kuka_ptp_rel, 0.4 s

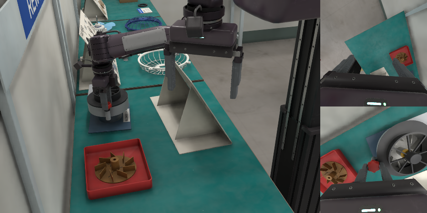R joints 24 -11 23 64 71 -70 116, 490 -312 900, 0 0 -100, -40 -91 0, 35. L joints 130 62 -124 136 -79 14 -145, 345 238 1208, 0 0 -100, 82 -57 0, 110. Torso joints 946. Base. Camera 562 795 1514, -20 -84 -50, -97 26 -4

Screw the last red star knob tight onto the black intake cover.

R: PTP_REL {A1 0.52, A2 -0.24, A3 0.86, A4 -0.21, A5 0.52, A6 0.68, A7 10.98}
R: GRIP(45.6)
L: PTP_REL {A1 0.09, A2 -0.04, A3 0.07, A4 -0.05, A5 -0.08, A6 0.16, A7 -0.02}
SET_torso({t1 -0.9})
